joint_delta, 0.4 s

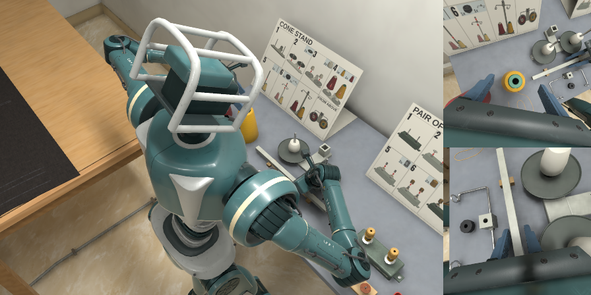R joints 31 34 -61 103 -117 62 141, 376 -30 19, 0 55 -83, 100 -1 0, 30. L joints 54 84 -66 134 -109 56 18, 386 266 192, 39 -28 -88, -56 -83 1, 92. Torso joints 477. Base. Camera -283 -577 1271, 35 52 -78, 79 -61 -6

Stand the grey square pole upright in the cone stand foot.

R500500500500500500500477 B500500500
